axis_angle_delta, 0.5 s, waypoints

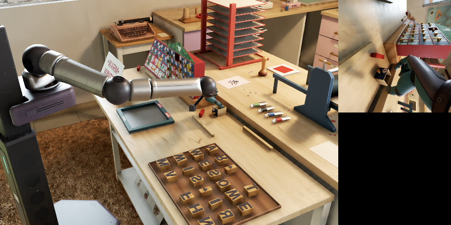R 674 -363 65, 67 -17 -72, 24 97 1, 37, tips 15 11 124, 15 82 126, 6 43 74, -10 40 66, -21 39 60. Base. Camera -396 -1256 788, 58 66 -49, 74 -67 -3

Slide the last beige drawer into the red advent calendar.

position: 0.1 -0.1 -3.5; rotation: -0.91 0.42 -0.03 0.5; gripper: 3.7; thumb: 0.0 0.0 0.0; index: 0.0 0.0 0.0; middle: 0.0 0.0 0.1; ring: 0.0 0.0 0.0; little: 0.0 0.0 0.0
base: 0.0 0.0 0.0
